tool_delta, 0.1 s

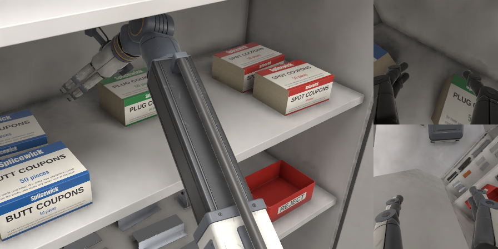R 585 601 806, 0 100 0, -99 0 12, 126, tips 0 -75 146, 12 74 147, -12 74 147. L -208 431 892, -62 64 46, 47 -17 87, 108, tips 0 63 146, 12 -62 147, -12 -62 147. Camera 1762, 1 52 85, 100 -3 0

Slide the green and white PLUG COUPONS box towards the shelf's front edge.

R500500500500500500500 L499517514494502501477t500487500i500511500m500511500
